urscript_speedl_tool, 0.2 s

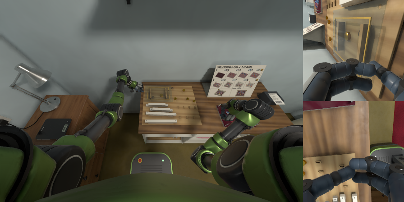R 470 622 275, 0 100 0, -1 0 -100, 0, tips 0 -6 128, 12 3 130, -12 4 130. L -69 736 586, 85 53 0, -53 85 0, 0, tips 0 34 145, 12 19 115, -12 18 115. Base. Head 0 57. Camera 1625, 0 85 53, 100 0 0

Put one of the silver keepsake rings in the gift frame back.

speedl(in_tool([0.000, 0.000, 0.000, 0.00, 0.00, 0.00]), a=5) # right
rq_move(255) # right
set_thumb([0.000, 0.000, 0.000]) # right
set_index([0.000, 0.000, 0.000]) # right
set_middle([0.000, 0.000, 0.000]) # right
speedl(in_tool([-0.002, 0.001, 0.000, 0.00, 0.00, 0.00]), a=5) # left
rq_move(254) # left
set_thumb([0.000, 0.000, 0.000]) # left
set_index([0.000, 0.000, 0.000]) # left
set_middle([0.000, 0.000, 0.000]) # left
set_base([0.000, 0.000, 0.00])
set_head([0.00, 0.00])
